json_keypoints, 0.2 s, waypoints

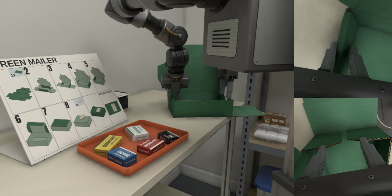R 496 -126 83, 1 0 -100, -99 13 -1, 62. L 553 101 60, 41 -8 -91, -18 -98 0, 24. Base. Camera -412 444 308, 95 -22 -23, -23 -97 -1
{"right": {"points": [494.3, -126.4, 203.0, 536.6, -131.7, 83.6, 455.5, -120.7, 82.5]}, "left": {"points": [503.9, 110.4, 168.7, 549.2, 79.8, 59.7, 557.0, 122.8, 59.6]}, "base": [0.0, 0.0, 0.000]}

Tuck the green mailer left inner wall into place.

{"right": {"points": [495.5, -127.8, 195.8, 537.0, -132.8, 76.0, 455.2, -121.9, 75.7]}, "left": {"points": [507.1, 113.8, 155.0, 551.8, 86.4, 45.3, 558.8, 124.9, 45.6]}, "base": [0.0, 0.0, -0.001]}
